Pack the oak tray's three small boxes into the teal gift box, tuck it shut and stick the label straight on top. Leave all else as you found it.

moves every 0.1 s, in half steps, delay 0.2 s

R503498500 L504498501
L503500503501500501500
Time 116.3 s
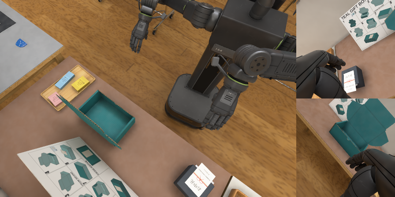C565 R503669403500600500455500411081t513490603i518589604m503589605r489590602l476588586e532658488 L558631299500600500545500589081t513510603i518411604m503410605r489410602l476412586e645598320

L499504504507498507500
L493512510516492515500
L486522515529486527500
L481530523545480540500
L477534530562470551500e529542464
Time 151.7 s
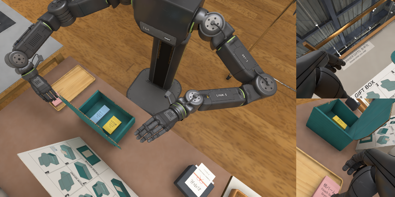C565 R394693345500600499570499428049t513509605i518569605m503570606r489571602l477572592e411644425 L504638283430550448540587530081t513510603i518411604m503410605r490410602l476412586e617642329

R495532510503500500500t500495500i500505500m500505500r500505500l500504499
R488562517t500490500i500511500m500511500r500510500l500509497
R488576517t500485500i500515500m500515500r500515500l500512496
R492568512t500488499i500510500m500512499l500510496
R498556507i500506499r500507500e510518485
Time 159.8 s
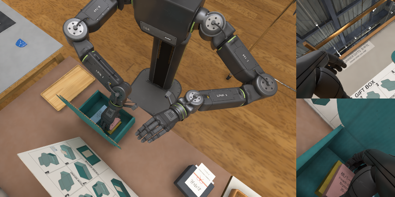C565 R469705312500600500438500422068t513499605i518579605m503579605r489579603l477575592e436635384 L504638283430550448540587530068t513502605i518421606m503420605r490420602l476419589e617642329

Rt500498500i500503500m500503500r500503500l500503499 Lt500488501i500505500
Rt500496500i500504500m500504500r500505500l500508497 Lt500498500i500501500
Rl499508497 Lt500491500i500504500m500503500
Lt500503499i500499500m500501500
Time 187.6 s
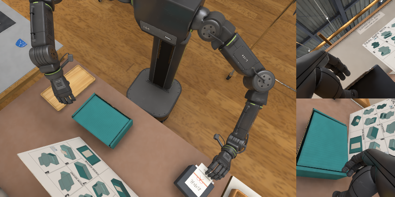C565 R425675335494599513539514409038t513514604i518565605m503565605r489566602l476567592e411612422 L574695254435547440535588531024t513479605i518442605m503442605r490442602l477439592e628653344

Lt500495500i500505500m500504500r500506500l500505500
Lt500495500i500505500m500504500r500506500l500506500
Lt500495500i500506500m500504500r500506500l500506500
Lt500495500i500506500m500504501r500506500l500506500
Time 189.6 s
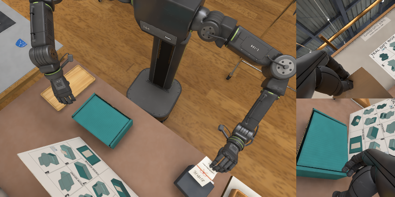C565 R425675335494599513539514409038t513514604i518565605m503565605r489566602l476567592e411612422 L567672261436546439534589532000t512464604i517456606m503455605r490459601l477460591e636631346

L374500582499496501500
L372500580499496501500
L371500579499494501500e471586489
L371498576
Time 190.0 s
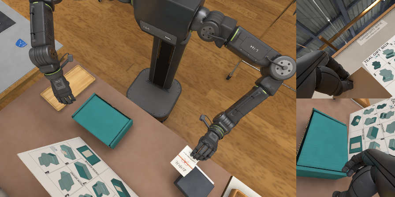C565 R425675335494599513539514409038t513514604i518565605m503565605r489566602l476567592e411612422 L545671274438545436532589532000t512464604i517456606m503455605r490459601l477460591e635638346

L370498574497496500500
L370498577497496500500i500510496m501504498
L370498580497496500500
L370498580499494501500
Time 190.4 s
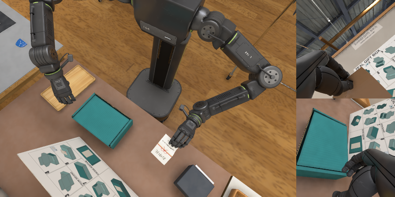C565 R425675335494599513539514409038t513514604i518565605m503565605r489566602l476567592e411612422 L527672284439544434530590532000t512464604i517456606m503455605r490459601l477460591e628654344

L371498579499494501500
L373498577
L373498577497496500500
L373498577497496500500
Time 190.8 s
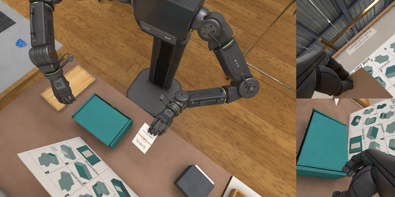C565 R425675335494599513539514409038t513514604i518565605m503565605r489566602l476567592e411612422 L504672297442543431528590533000t512464604i517457606m504455605r490459601l477459591e612671342

L373500577499494501500
L371500579499494501500
L370500577499496501500
L371498576497496503500t502487495m500505497
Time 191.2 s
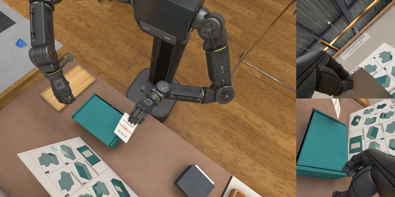C565 R425675335494599513539514409038t513514604i518565605m503565605r489566602l476567592e411612422 L487672307444542429527591533000t512464604i517457606m504455605r490459601l477459591e590684344

L370498574497496503500
L377498570499496501500e360516537
L410498553
L451498532500498500500
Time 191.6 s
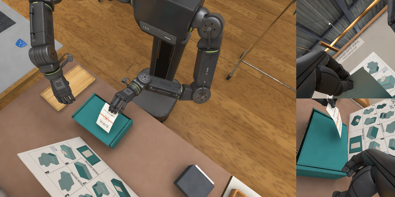C565 R425675335494599513539514409038t513514604i518565605m503565605r489566602l476567592e411612422 L466672319445541427525591532000t512464604i517457606m504455605r490459601l477460591e567690350

hold
hold
hold
hold
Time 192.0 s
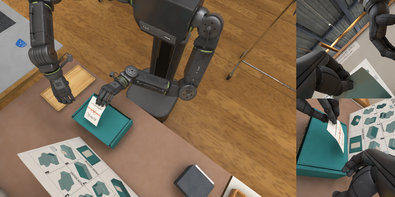C565 R425675335495599513540514409038t513514604i518565605m503565605r489566602l476567592e411612422 L457672324446540426524591532000t512464604i517457606m504455604r490459601l477460591e560691352

hold
hold
L504500499
L506500497
hold
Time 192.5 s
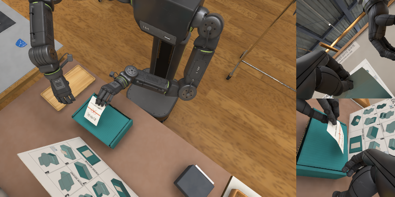C565 R425675335495599513540514409038t513514604i518565605m503565605r489566602l476567592e411612422 L457672324446541426524591532000t512464604i517457606m504455604r490459601l477459591e560691352

hold
hold
hold
L504512496t503487495
L506526492501502501500
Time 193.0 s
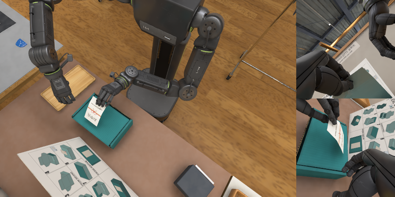C565 R425675335495599513540514409038t513514604i518565605m503565605r489566602l476567592e411612422 L457672324446541426524591532000t512464604i517457606m504455604r490459601l477460591e561691352

L509538495
L513542502
L515542510
L518542519
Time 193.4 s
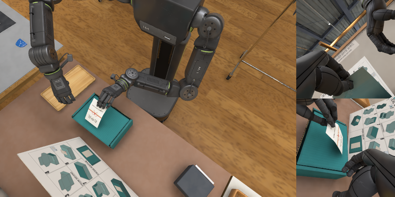C565 R425675335495599513540514409038t513514604i518565605m503565605r489566602l476567592e411612422 L458678323445541427524591533000t513464604i517457606m504455604r490459601l477459591e563691352

L518542522
L518540519
L512530513
hold
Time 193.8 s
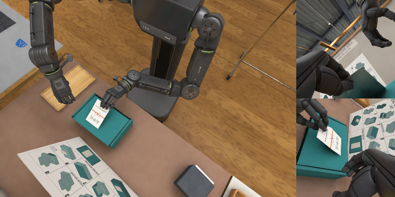C565 R425675335495599513540514409038t513514604i518565605m503565605r489566602l476567592e411612422 L460685326445541427524591533000t513464604i517457606m504455604r490459601l477460591e565693355

hold
hold
L503500500
hold
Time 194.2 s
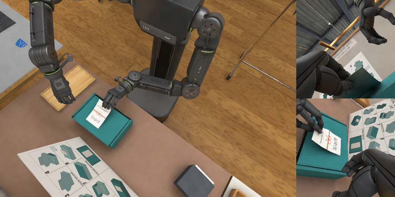C565 R425675335495599513540514409038t513514604i518565605m503565605r489566602l476567592e411612422 L461686326445541427524591533000t513464604i517457606m504455604r490459601l477460591e566694356

hold
L497498497
L493498495500498500500
L493496495
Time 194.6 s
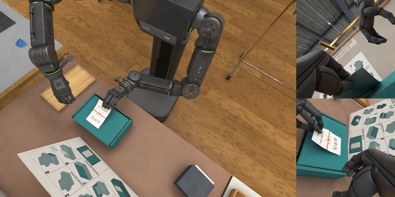C565 R425675335495599513540514409038t513514604i518565605m503565605r489566602l476567592e411612422 L461686326445541427524591533000t513464604i517457606m504455604r490459601l477460591e566694356

hold
hold
hold
R529514470494490500500
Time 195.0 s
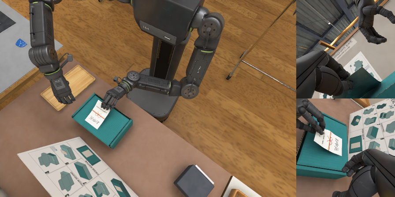C565 R425675335495599513540514409038t513514604i518565605m503565605r489566602l476567592e411612422 L460686326446541426524591533000t513464604i517457606m504455604r490459601l477459591e565693356

R555530438490482498500
R577542412486474497500e530536415
R586548404485472495500
R588548404485470495500
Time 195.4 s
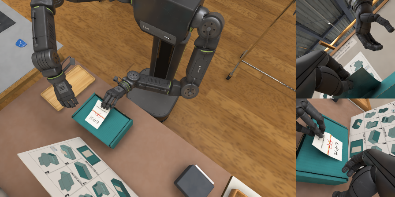C565 R431678328494599509546511412038t513514604i518565605m503565605r489566602l476567592e413615415 L459686326446541426524591533000t513464604i517457606m504455604r490459601l477459591e565693356

R585548410485472495500
R571546429486478497500
R551546452490486498500
R529544476493492498500
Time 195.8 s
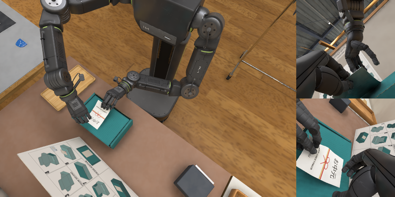C565 R444687312497600501560503420038t513514604i518565605m503565605r489566602l476567592e420623401 L460686326446541426524591533000t513464604i517457606m504455604r490459601l477460591e565693356

R513540491e513526482
R504528499
R503516500 Lt503488496
hold
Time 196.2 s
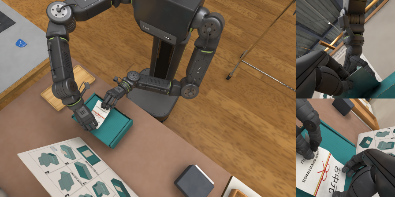C565 R447692309497600498562500422038t513514604i518564605m503565605r489566602l476567592e422628398 L460686325446541426524591533000t513465604i517457606m504456604r490459601l477460591e565693356

L501498501
hold
Ri500502501
Ri500503501 Lt502490496i500507497m500503498
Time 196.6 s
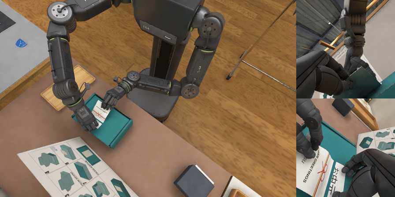C565 R447692309498600498562500422038t513514604i518563605m503565605r489566602l476567592e423628398 L460686326446541426524591533000t513465605i517457606m504456604r490459601l477459591e565693356

L501496501t501497499i500503499m500501499
Rt500500501i499504501 L501490501t500501500i500499500m500499500
R500508503 L501484501t500501500m500499500r500498500l500498500
L504480504t500501500i500498500m500498500r500497500l500497500
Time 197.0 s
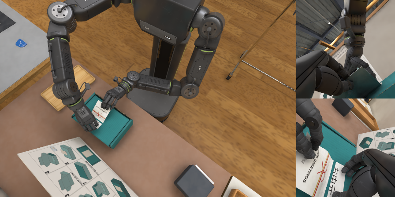C565 R447692309498600498562499422038t513513604i518563605m503565605r489566602l476567592e422628398 L460686325446541426524591533000t513466605i517456606m503455604r490459601l477460591e565693356

Ri499505501 L511482515t500501499i500497500m500497500r500496500l500497500
L520484525t500503499i500493500m500494501r500493500l499493500e513504499
L534484534t500506498i500488500m500488501r500489501l499486500
L550482539t500508497i500486500m500486501r500486501l499484501
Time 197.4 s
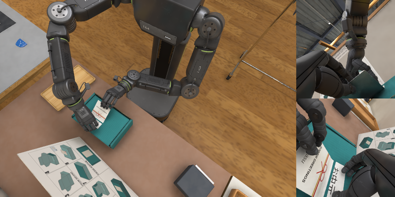C565 R447692309498600498562500422039t514513605i518564606m503565605r489566602l476567592e422628398 L460683326446541426524591533011t513476606i517453606m503452604r490455601l477455591e565693356

Rt498501499i500503500 L566478539t500507497m500491501r499488501
Ri500501499 L572476534t499503499m500496500l501492500
Ri501500499 L556482522t500500501
Ri501499500 Lr500499500
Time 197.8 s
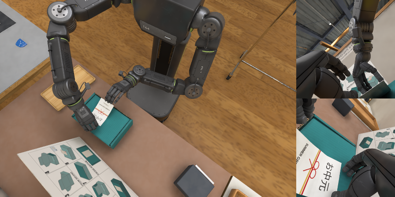C565 R447692310498600498562500422041t513513605i517567606m503565605r489566602l476567592e422628398 L469680333446541427524591533032t513484603i517440606m503439606r489440602l476439592e572694357

Rt498501500 L515496505
Ri501498500 Lt500499500
Ri501498500
Rt498502500
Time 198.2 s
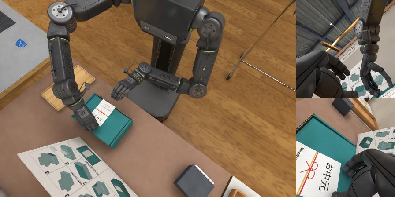C565 R447692309498600498562500421041t513513604i517567605m503565605r489566602l476567592e423628398 L473679334446541427524591533031t513482605i517439606m503439605r489439602l477437592e576695357

R500506503
R500498503i501497500
R497488503498498504500t497502500
R481486512492498512500
R468486521486500521500t500501500
R466494526486500521500t501499500i499500500
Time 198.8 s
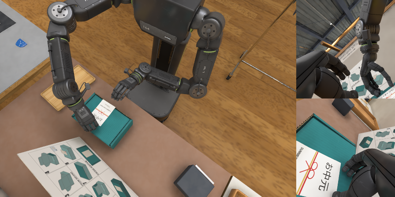C565 R446692309496600498562500422038t511514604i518565605m503565605r489566602l476567592e422627398 L473679334446541426524591533030t513482604i517439606m503439605r489439602l477437592e576695357

R475504523489500518500t502499500
R487514515i499501500 L501500501
R495518507
R500516503
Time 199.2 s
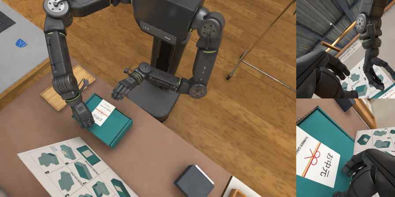C565 R441692313485598491562502422038t512514604i518564605m503565605r489566602l476567592e419624403 L473679334446541426524591533030t513482604i517439606m503439605r489439602l477437592e576695357

hold
hold
R500512503i501501501
hold
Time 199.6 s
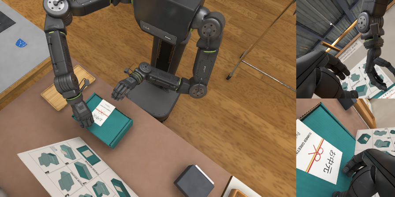C565 R441692313485598489562501422038t513514604i517564604m503565605r489566602l476567592e419625403 L473679334446541426524591533030t513482604i517439606m503439605r489439602l477437592e576695357

hold
Ri502502501 L491518503501498499500
L483538505503498497500
L476552506506496495500
L474556508506496495500
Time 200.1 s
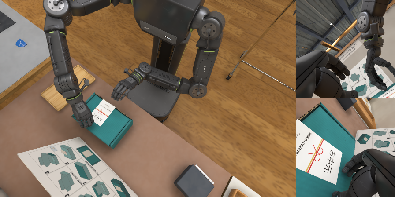C565 R441692313485598489562501422038t513514604i517564605m503565605r489566602l476567592e419625403 L472681334447542426524591534030t513482604i517439606m503439605r489439602l477437592e575695358

Ri501503501 L471556507507496496500
L473554506507498496500
Ri502503502 L474546502e474502508
L479536498e479498501
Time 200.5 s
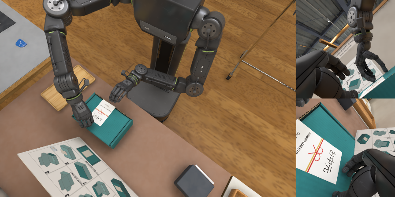C565 R441692313485598489562500422038t513514604i517564605m503565605r489566602l476567592e418625403 L468690335449545427526589537030t513482604i517439606m503439605r489439602l477437592e571697361

R501510501 L483522491
R503508503 L488512487
R505508509
R511510515
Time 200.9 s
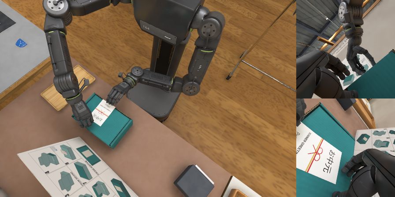C565 R440692313485598489562500422038t513514604i518564606m503565605r489566602l476567592e418625403 L465695335450546427526589538030t513482604i517439606m503439605r489439602l477437592e568696361

R516510520e498488504
R519510523i502503499e498484504
R520510525
R519508523 L500498500
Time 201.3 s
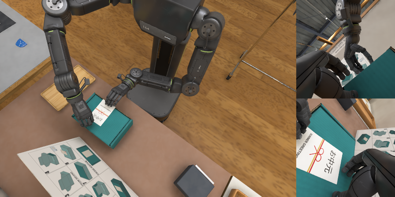C565 R441692314485598489562500421039t513514604i517566606m503565605r489566602l476567592e418623404 L464695334450547427527588538030t513482604i517439606m503439605r489439602l477437592e568696361

R519508523i502500500
R519508526i503498500
R518506522i503496500
Ri505493500 Lt501498500
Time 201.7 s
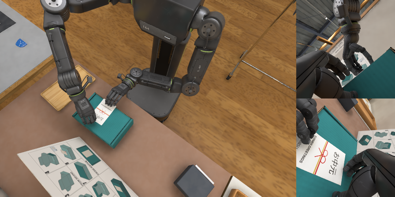C565 R443692317484598489561501421042t513514604i514571605m503565605r489566602l476567592e417620406 L464695334450547428527588539032t512484604i517439606m503439605r489439602l477437592e568696361

Ri503493500 Lt501497500
Lt501497500
Ri502495500 Lt501496500
hold
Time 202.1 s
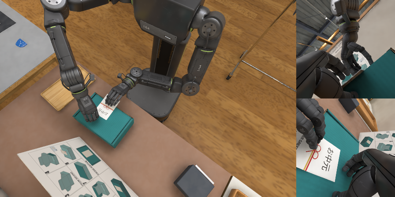C565 R445692319485598489562501421040t513514604i518567605m503565605r489566602l476567592e417620406 L464695334450547427527588539032t512484604i517439606m503439605r489439602l477437592e568696361

Ri501496500 Lt502496500
R500502503i500496501 L501500499499498501500
R500486503 L504500504499496501500t502495500
R493468504504498502500 L508500512
R474458513514494503500i499498500 L511498520500494500500
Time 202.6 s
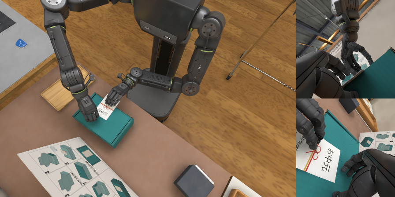C565 R445692319485598490562501422038t513514604i519564606m503565605r489566602l476567592e417620407 L464695334450547427526588539030t513482605i517439606m503439605r489439602l477437592e568696362

R454454527524490505500i499502499 L515496525500494500500t500499500
R435456539534486507500i499503499 L516496526500494500500t499502500
R429460541535486506500e501486501 L515498522500494500500t499503500e503512524
R447472531527488505500 L511498515e503510521
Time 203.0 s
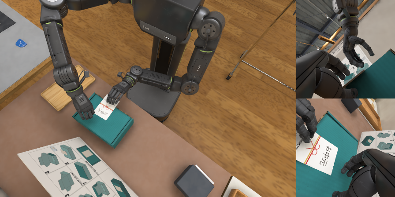C565 R439686322483598499565511425038t513514604i518563605m503565605r489565602l476567592e416618408 L466695337452547426525588540028t514479605i517439606m503439605r489439602l477437592e568697364

R471482519
hold
hold
hold
